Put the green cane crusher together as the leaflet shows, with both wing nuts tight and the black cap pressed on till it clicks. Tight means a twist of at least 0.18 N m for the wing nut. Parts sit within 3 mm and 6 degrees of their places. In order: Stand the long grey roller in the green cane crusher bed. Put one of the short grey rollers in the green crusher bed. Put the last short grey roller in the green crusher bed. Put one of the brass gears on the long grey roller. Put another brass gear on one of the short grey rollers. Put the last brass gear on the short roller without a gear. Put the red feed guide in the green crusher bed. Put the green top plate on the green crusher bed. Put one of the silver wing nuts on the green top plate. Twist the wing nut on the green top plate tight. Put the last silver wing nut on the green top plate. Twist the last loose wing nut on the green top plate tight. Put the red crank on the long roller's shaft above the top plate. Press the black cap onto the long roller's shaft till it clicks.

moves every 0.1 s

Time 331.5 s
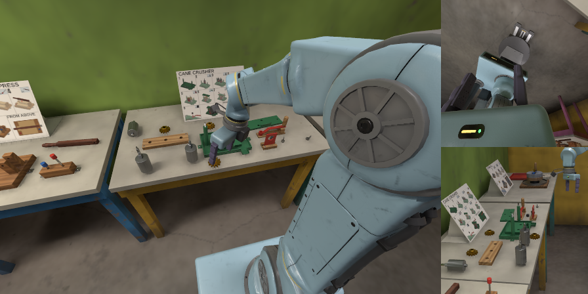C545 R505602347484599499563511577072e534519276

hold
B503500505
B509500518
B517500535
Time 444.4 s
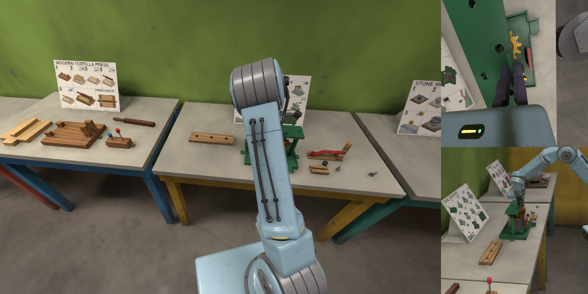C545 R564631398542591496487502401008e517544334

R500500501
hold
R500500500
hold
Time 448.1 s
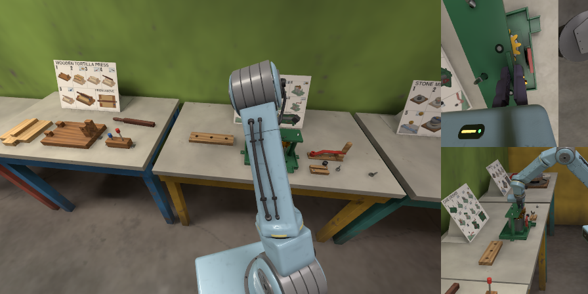C545 R564636398542591496487502401008e517546336

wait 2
R500499501
hold
R500500501
hold
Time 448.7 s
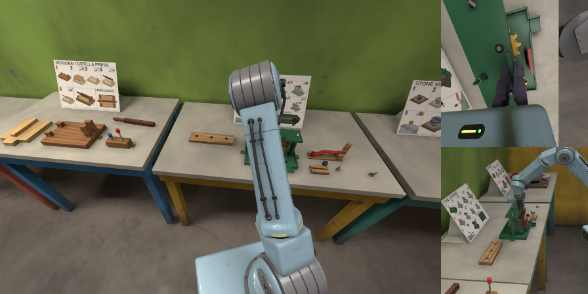C545 R564636398542591496487502401008e517546337

hold
hold
R500500501
hold
hold
hold
R500500500
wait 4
R499499500
hold
R500500501
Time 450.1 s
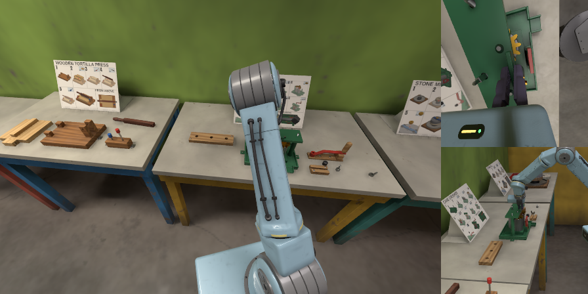C545 R564636398542591496487502401008e517546336

R501500501
R501500500
R500499500
R501499500
R501500499
R500500499
R498499499500501500500
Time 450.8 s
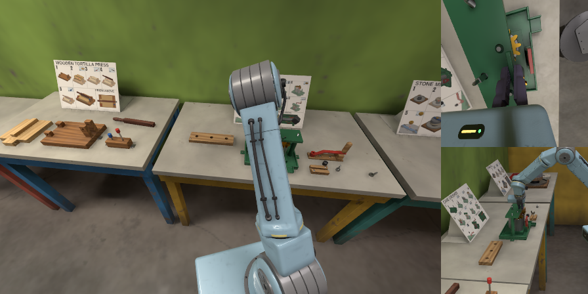C545 R564637398542591497487503401008e517546336

R498499500
R498500501
hold
R499500502
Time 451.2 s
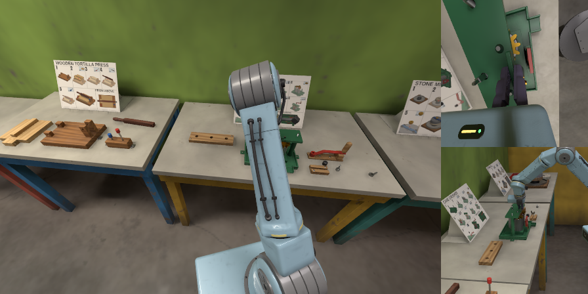C545 R564637398542591496486502401008e517546337

R498500503
R499499504
hold
R500500502501499500500
hold
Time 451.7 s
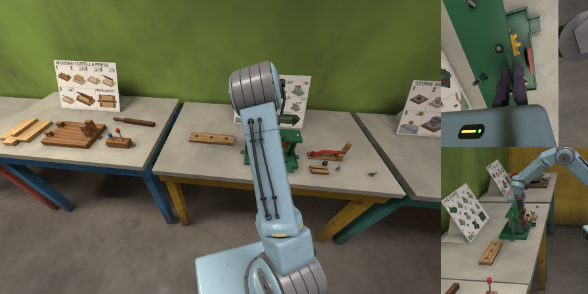C545 R564636399542591495487501401008e517546337

R501499500501498500500
hold
R500499499501500500500
R500499499501501500500
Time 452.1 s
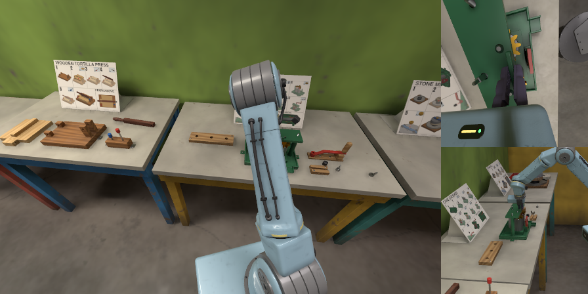C545 R564636398542591496488502401008e517546336

R500499499501502500500
hold
R501500499
hold
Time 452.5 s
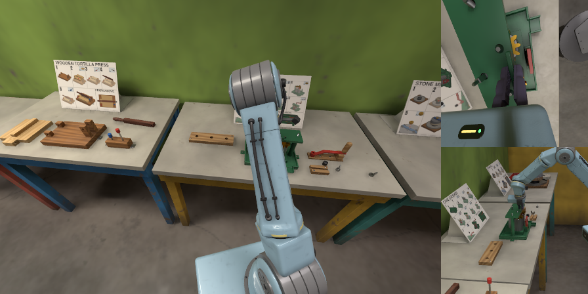C545 R564637398542591496487502401008e517546336

R501500499500500500500
hold
R501500500500499500500
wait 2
R500499500
R501500500
R502500499
R502500498
R502500497
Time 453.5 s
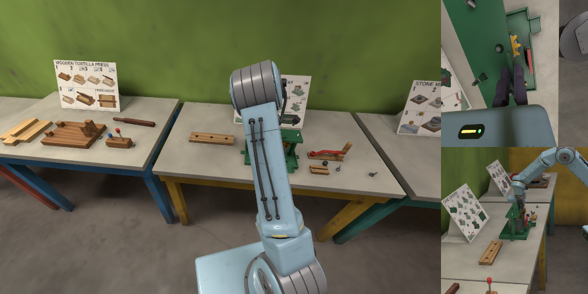C545 R565637398542591497488502401008e517545336

R502499496
hold
R501500498500501500500
R500500499501501500500
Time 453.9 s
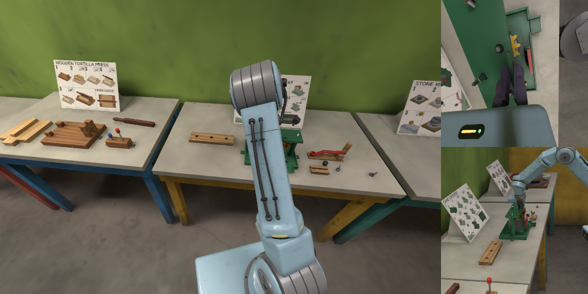C545 R564637398542591497487503401008e517545336

R500501499
R500501500502501500500
R500500500
R500500500501500500500
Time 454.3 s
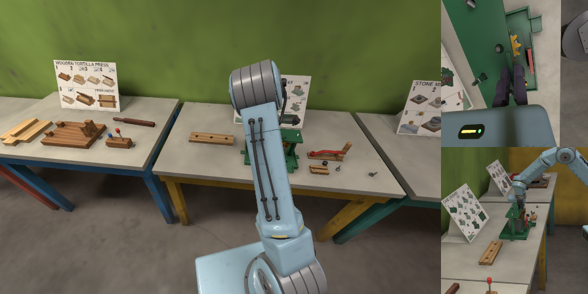C545 R564637398542591499487505401008e517545336

R500499500501499500500
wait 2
R499500500
hold
R500500501
hold
R500499500
R501499500
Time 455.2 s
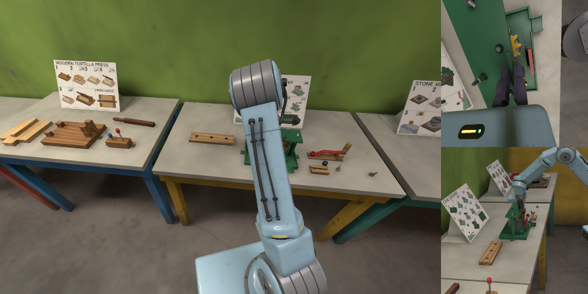C545 R564637398542591500488505401008e517545335

R500500499
hold
R499499498
hold
R499500499
R498500500
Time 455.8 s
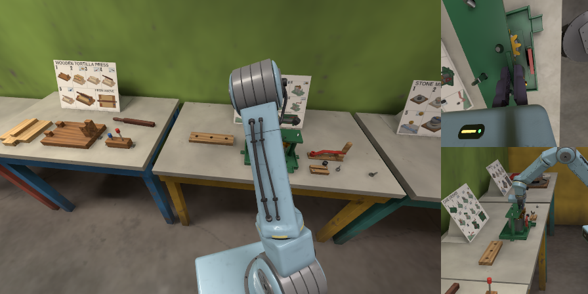C545 R564637398542591500488506401008e517545335

hold
hold
R498499501
R499499502
R500500502
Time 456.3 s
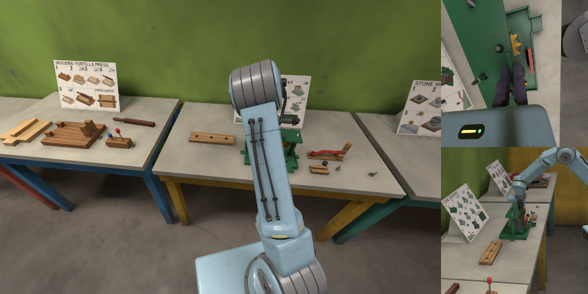C545 R564637398542591499487505401008e517545336

R501500501
R502499502
R502499501
R503500501
R503500500
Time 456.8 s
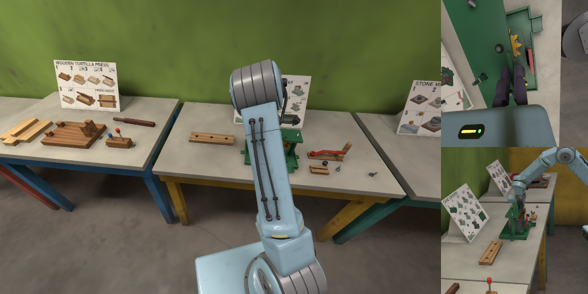C545 R565637398542591499488505401008e517545336

R503499499
R504499499
R504500498501500500500
R503500498
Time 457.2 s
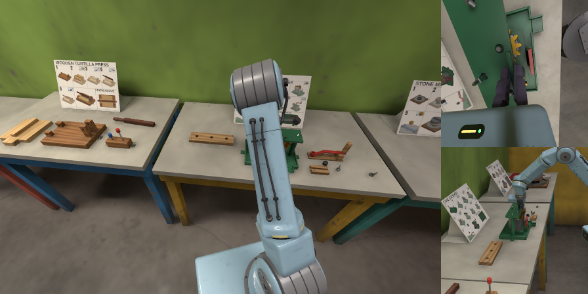C545 R565637398542591500488506401008e518545335

R502499498
R501499498
R500500499500501500500
hold
R500500500500501500500
R499500500
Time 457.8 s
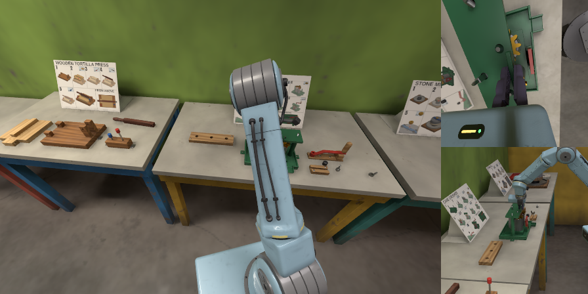C545 R564637398542591500487506401008e517545335

hold
R499499501500499500500
R499500501500498500500
R499500500
R499499499
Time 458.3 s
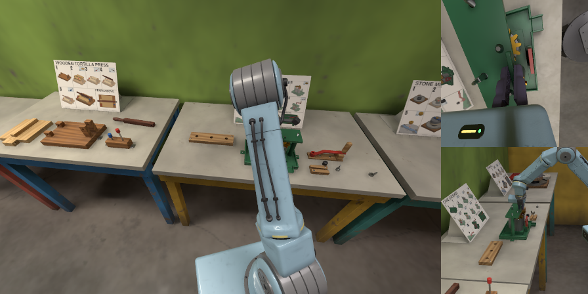C545 R564637398542591500488506401008e517545335

R498499499
R497500499
R497499499
R496499499
R499498500501500500500
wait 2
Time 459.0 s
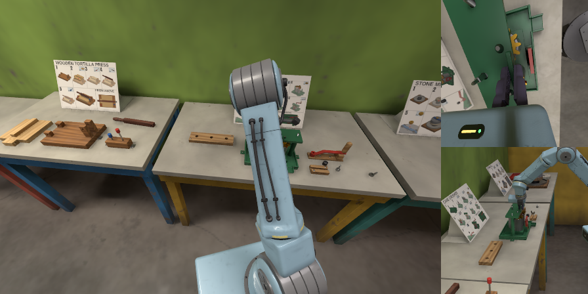C545 R564637398542591500488506401008e517545335

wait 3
R499498500500500500500
R499497500499500500500
R500497500498500500500
R500496500497500500500
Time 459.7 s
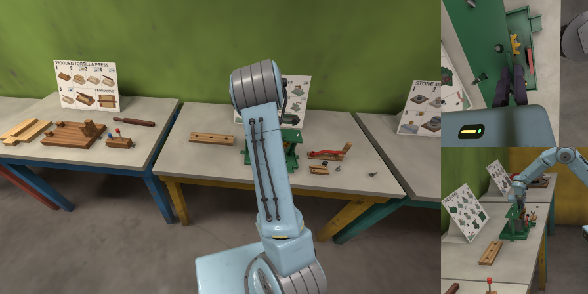C545 R564637398542591498487504401008e517545335

hold
R500497500499500500500
hold
hold
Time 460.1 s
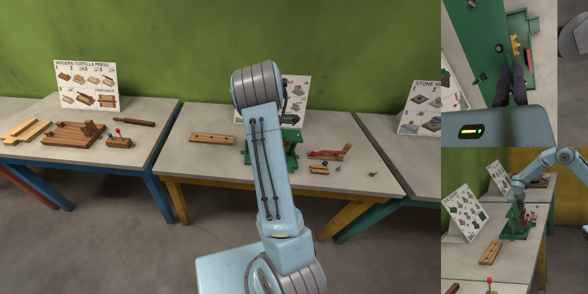C545 R564636398542591495488500401008e518546336

hold
R499499500
R499501501
R500502501
R500502500
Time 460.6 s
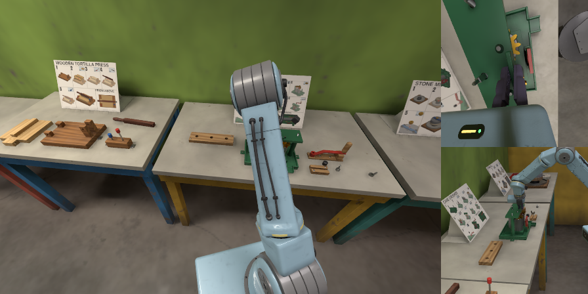C545 R564636398542591496487501401008e518546337

R500498500
hold
hold
hold
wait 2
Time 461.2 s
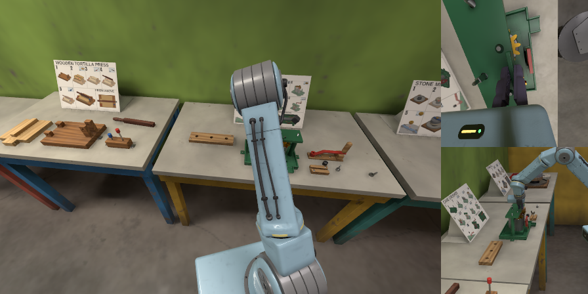C545 R564636398542591495487501401008e518546336

R500500500500500500515
R500500500500500500508
hold
hold
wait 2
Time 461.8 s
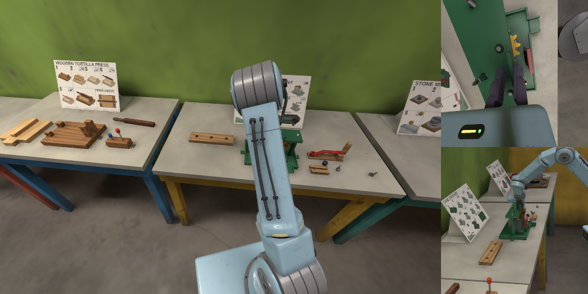C545 R564636398542591495487500401016e518546337

R499491499
R500482497500499500506
R513477494502496499500
R528479492503493497514
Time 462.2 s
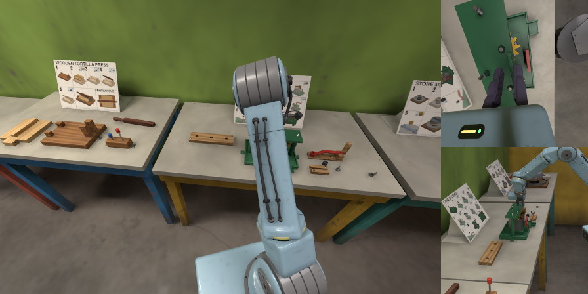C545 R566630397543590497490502400022e519542333

R542486490504490495500
R550494489505487494503
R552498489507483492500
R547498490509480490500
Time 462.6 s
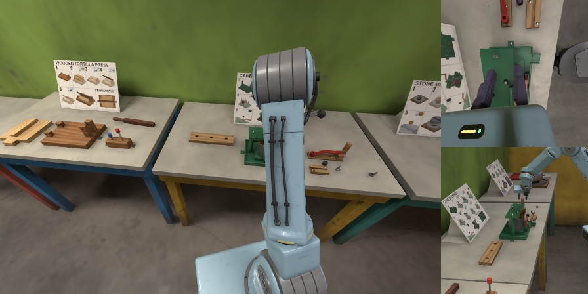C545 R586626392550586513510509401032e527536327

R542497491510478489500
R540496493509477489500
R541497492506476490500
R545499489501477489500
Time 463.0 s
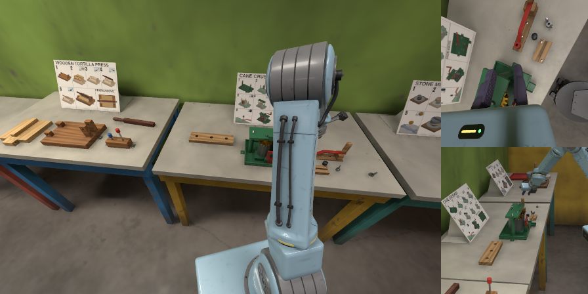C545 R605625388553574541546516412032e534534323

R548507487498480489500
R547519488497483491500
R543530490498487493500
R535539493499492496500
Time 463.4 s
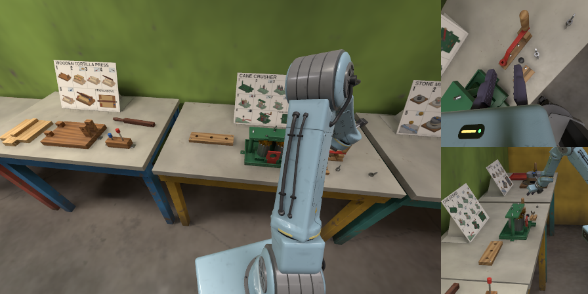C545 R625632383551568552568505427032e545541332

R528545495499496497500
R529547494499497498500
R526544493499496498500
R521539492500496498500
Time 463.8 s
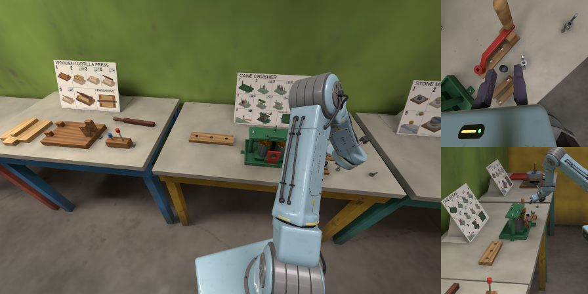C545 R637652380550568554573501431032e557558347

R515531494
R512522495500499499500e517518507
R507511497e511509502
R503504499
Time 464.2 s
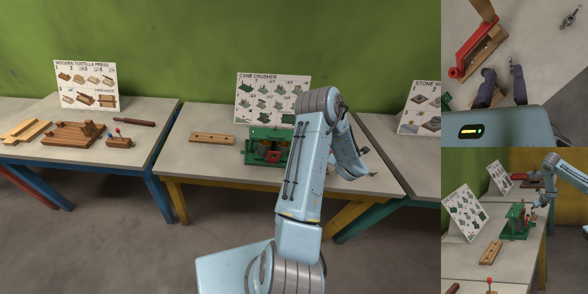C545 R643662378550567555574500433032e564566351

hold
hold
hold
hold
R502508501
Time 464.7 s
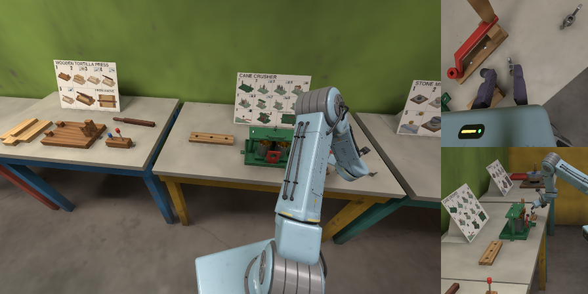C545 R643663378550567555574500433032e564567352

R505516503500499500500
R506520505499499500500
R506518507500500500495
R503514507500500500500
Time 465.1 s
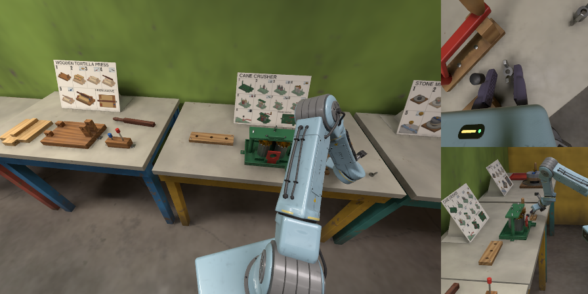C545 R645671380549567555575500433028e567574355

R501509506
R499504503
R499502501
hold
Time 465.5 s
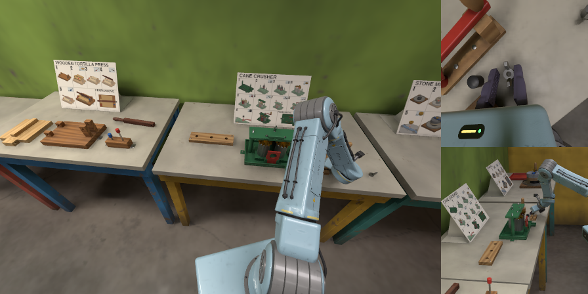C545 R645673382549567555575500434027e567576356

R500500500500500500473
hold
hold
hold
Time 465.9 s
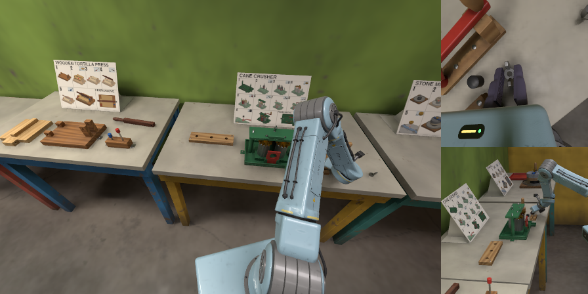C545 R645673382549567555575500434017e567576356

hold
hold
hold
hold
R499492500
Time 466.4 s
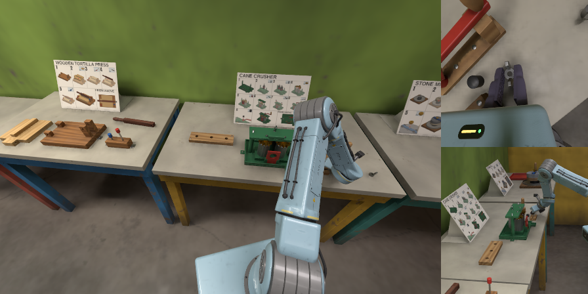C545 R645672381549567555575500434017e567576356

R498482501
R493471502
R488465504500499500500
R478459507500498500500
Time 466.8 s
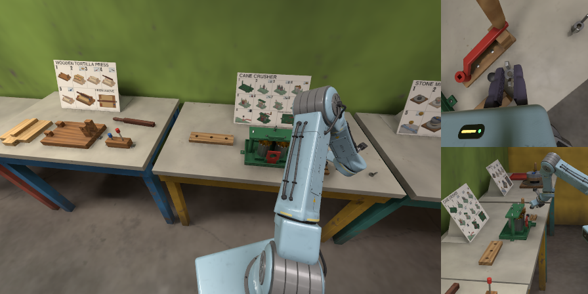C545 R641659383549567556576500434017e563567352

R470458508500498500500
R467458507500497500500
R468458505500497500500
R469459504500497500500
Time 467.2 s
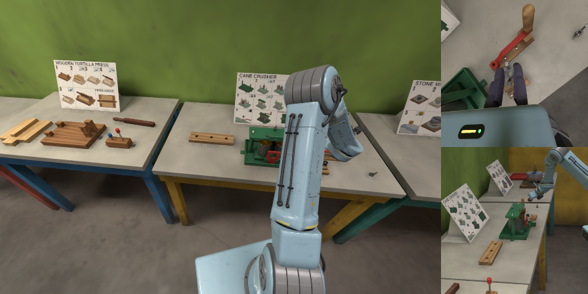C545 R627640386546567558578500438017e550550342

R468460505500497500500
R463464508500495500500
R456470511500492500500
R451484512499489500500
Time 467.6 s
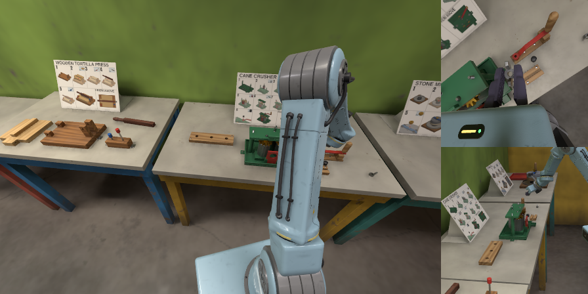C545 R609626390540567563584500446017e539537328

R447494512499487500500
R447499512500487500500
R447500513501486501500
R448501513500486501500
